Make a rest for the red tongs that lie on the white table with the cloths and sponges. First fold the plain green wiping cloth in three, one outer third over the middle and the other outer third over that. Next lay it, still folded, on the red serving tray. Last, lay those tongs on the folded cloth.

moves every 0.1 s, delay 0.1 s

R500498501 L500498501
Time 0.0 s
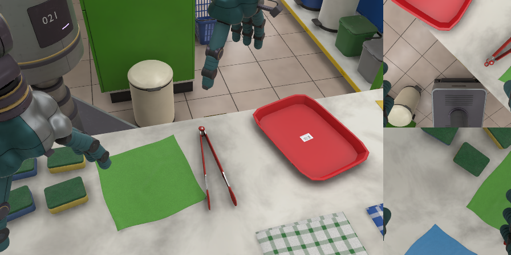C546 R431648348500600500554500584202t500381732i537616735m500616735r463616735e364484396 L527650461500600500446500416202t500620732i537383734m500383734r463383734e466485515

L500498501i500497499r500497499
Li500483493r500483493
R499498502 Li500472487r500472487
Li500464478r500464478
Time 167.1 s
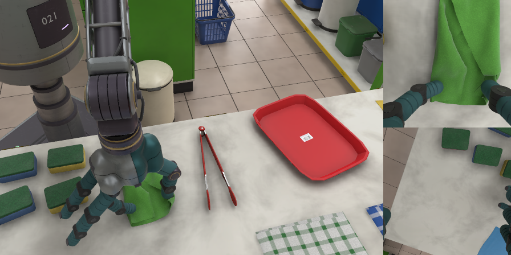C546 R376629325500600500579500561202t500381732i537616735m500616735r463616735e334471403 L468691369502600501591498542068t500577732i537336707m500481734r463336707e447558469

hold
hold
hold
Lt500513499
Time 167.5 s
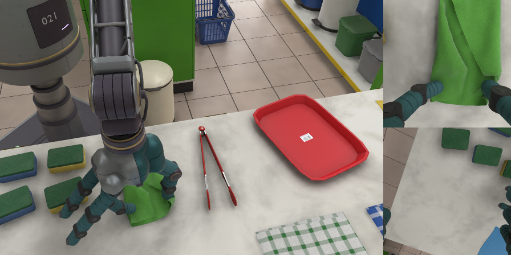C546 R376629325500600500579500561202t500381732i537616735m500616735r463616735e334471403 L468692369500600500591500542068t500577732i537336707m500481734r463336707e448558469

hold
Lt500511500
Lt500508500
Lt500507500
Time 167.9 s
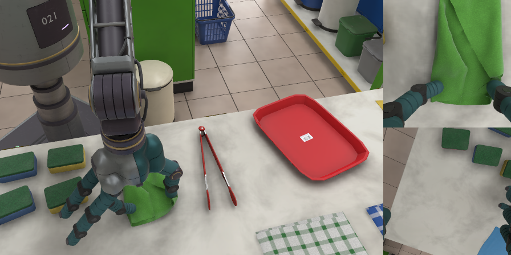C546 R376629325500600500579500561202t500381732i537616735m500616735r463616735e334471403 L468692369500600500591500542079t500588731i537336707m500481734r463336707e448558469

Lt500507500
Lt500507500
Lt500506500
Lt500506500
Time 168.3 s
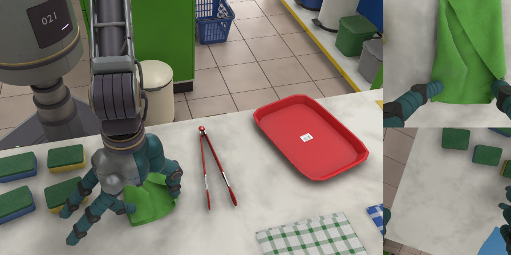C546 R376629325500600500579500561202t500381732i537616735m500616735r463616735e334472403 L468692369500600500591500542087t500596732i537336707m500481734r463336707e448558469

Lt500505500
hold
hold
hold
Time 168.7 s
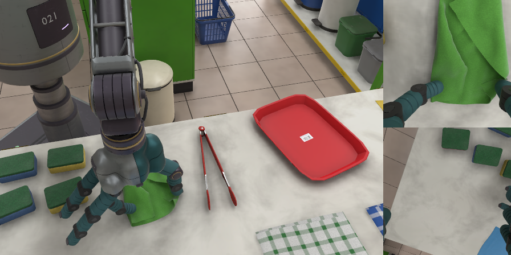C546 R376629325500600500579500561202t500381732i537616735m500616735r463616735e334471403 L468692369500600500591500542094t500603732i537336707m500481734r463336707e448558469

L499497502
L499496503
L500494502
L500490502
L500484503
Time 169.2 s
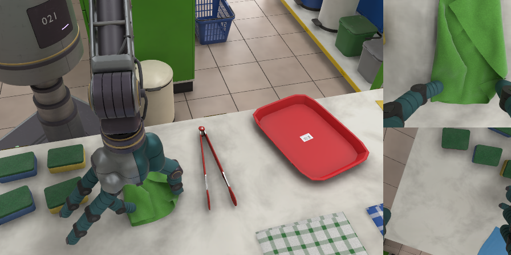C546 R376629325500600500579500561202t500381732i537616735m500616735r463616735e334472403 L468690369500600500591500542094t500603732i537336707m500481734r463336707e448557470

L501478504e505492504
L503476505
L503477506
L502482506
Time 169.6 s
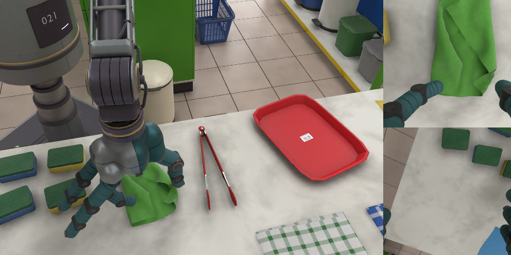C546 R376629325500600500579500561202t500381732i537616735m500616735r463616735e334471402 L469683370501600500591499542094t500603732i537336707m500481734r463336707e451551471

L502486505
L501492504
L500496503
hold
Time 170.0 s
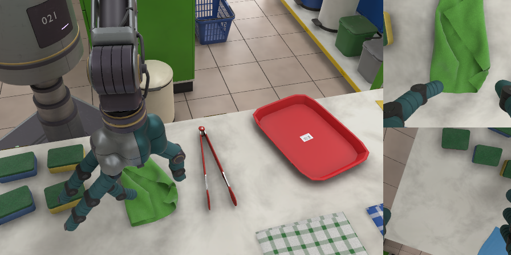C546 R376629325500600500579500561202t500381732i537616735m500616735r463616735e334471402 L469679371500600500591500542094t500603732i537336707m500481734r463336707e453547473

hold
hold
Lt500475504i500508506m500493500
Lt500473504i500513511m500493499
Lt500473503i500513510m500492500
